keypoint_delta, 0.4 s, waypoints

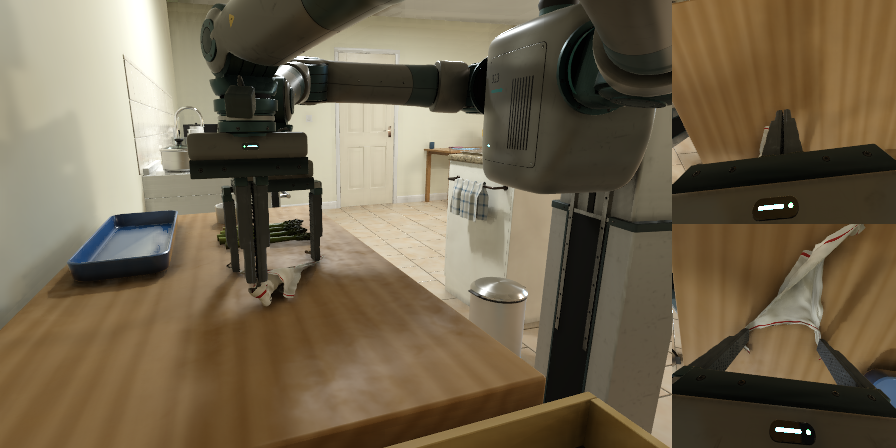R -106 221 650, 0 100 0, -94 0 -35, 127. L -102 173 461, -1 100 -1, -95 -1 -30, 2. Base. Camera 235, 0 24 97, 100 2 0

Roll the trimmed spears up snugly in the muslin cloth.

R500505500500500502500500502 L496526487505500502496500499 B500500500
